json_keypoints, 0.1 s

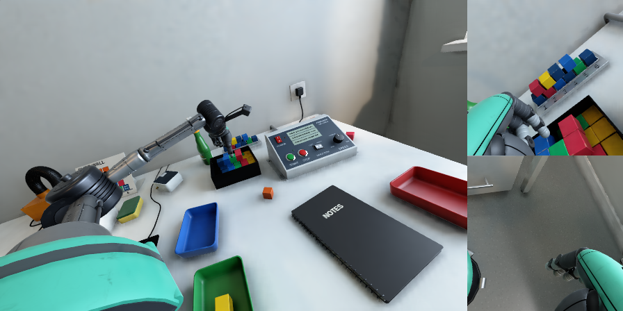R 168 -340 517, -33 0 -94, 94 0 -33, 96, tips 15 -12 123, 21 106 124, 4 106 125, -13 107 122, -28 104 102. L 554 538 829, 5 7 -100, -59 -80 -9, 19, tips 15 -23 124, 16 -70 125, 6 -43 74, -10 -40 66, -21 -39 60. Base. Head 48 15. Camera 233 69 1116, 50 72 -48, 69 -67 -28
{"right": {"points": [207.9, -340.8, 629.8, 113.3, -340.5, 536.0, 222.6, -340.2, 497.4], "thumb": [15.0, -12.0, 123.1], "index": [21.1, 105.7, 124.2], "middle": [4.0, 106.2, 125.3], "ring": [-12.5, 106.7, 121.6], "little": [-28.2, 104.4, 102.2]}, "left": {"points": [548.4, 529.6, 948.7, 543.0, 522.8, 827.5, 566.0, 553.9, 830.9], "thumb": [15.2, -22.9, 124.2], "index": [15.5, -70.4, 125.2], "middle": [6.2, -43.2, 74.2], "ring": [-9.9, -40.2, 66.1], "little": [-21.4, -39.3, 59.7]}, "base": [0.0, 0.0, 0.000], "head": [0.836, 0.261]}

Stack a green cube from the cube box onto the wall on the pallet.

{"right": {"points": [207.9, -340.9, 629.9, 113.3, -340.6, 536.0, 222.6, -340.3, 497.4], "thumb": [14.9, -11.9, 123.1]}, "left": {"points": [548.9, 530.0, 944.9, 543.3, 523.0, 823.6, 566.6, 554.4, 827.1], "thumb": [15.3, -23.6, 124.2], "index": [15.4, -69.8, 125.2], "middle": [6.2, -43.4, 74.0], "ring": [-10.0, -39.8, 65.8], "little": [-21.0, -39.4, 59.1]}, "base": [-0.1, 0.2, 0.000], "head": [0.835, 0.264]}
